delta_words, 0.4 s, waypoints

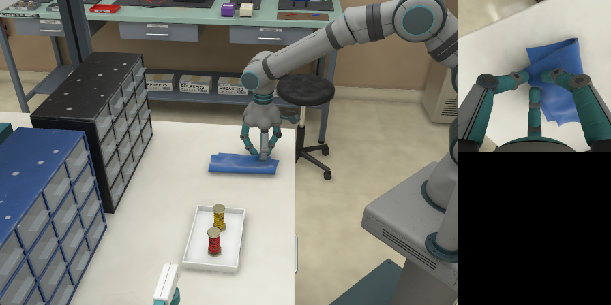R 96 794 1127, 1 100 -7, -83 -3 -55, 25, tips 0 -22 179, 20 11 179, -19 11 179. Camera 818, 0 57 82, 100 1 0

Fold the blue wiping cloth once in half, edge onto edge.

R right 1 up 1 near 7 tipaway 0 close 16t500509500i492496500m506496500
